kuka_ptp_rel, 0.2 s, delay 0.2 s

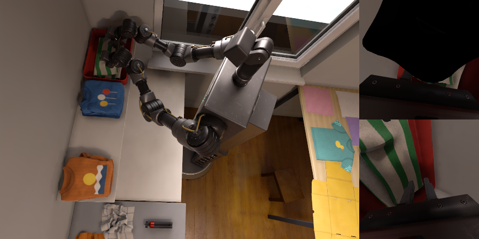R joints 45 -5 -8 70 -15 -73 -87, 780 -119 399, 66 16 -73, 67 32 67, 26. L joints 43 -14 -33 72 35 -75 -72, 725 0 399, 69 -7 -72, -70 -31 -64, 26. Torso joints 944. Base. Camera 172 513 1434, 2 -36 -93, -89 -42 14

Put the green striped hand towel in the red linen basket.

R: PTP_REL {A1 -0.37, A2 0.17, A3 -0.14, A4 1.60, A5 -0.08, A6 -0.88, A7 0.23}
L: PTP_REL {A1 -0.07, A2 0.30, A3 -0.46, A4 1.40, A5 0.26, A6 -0.84, A7 -0.11}
